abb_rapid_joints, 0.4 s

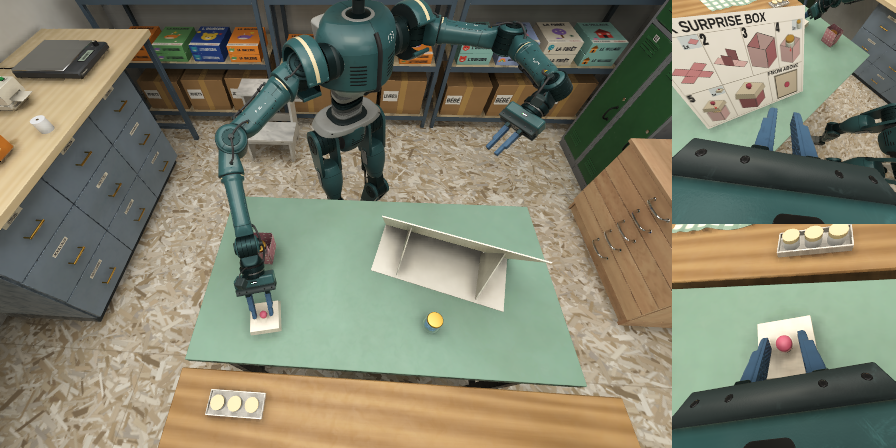R joints 56 71 -89 55 -88 14 9, 524 -672 904, 66 -26 -71, -37 -93 -1, 38. L joints 92 41 -86 73 -46 69 -65, 563 117 1168, 1 -77 -64, -100 -1 -1, 20. Torso joints 493. Base. Camera 882 -616 1805, -47 28 -84, 54 84 -3
T_ROB_R: MoveAbsJ [56.4,71.4,-88.6,55.3,-87.7,14.3,9.2], vmax, fine, tool0;
T_ROB_R: g_MoveTo 38.0;
T_ROB_L: MoveAbsJ [91.5,41.0,-86.3,72.9,-46.5,69.2,-64.5], vmax, fine, tool0;
T_ROB_L: g_MoveTo 20.3;
Set_torso [493.1];
Set_base [0.0,0.0,0.0];

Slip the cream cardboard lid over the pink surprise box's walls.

T_ROB_R: MoveAbsJ [56.0,70.5,-88.2,54.1,-86.5,14.2,7.8], vmax, fine, tool0;
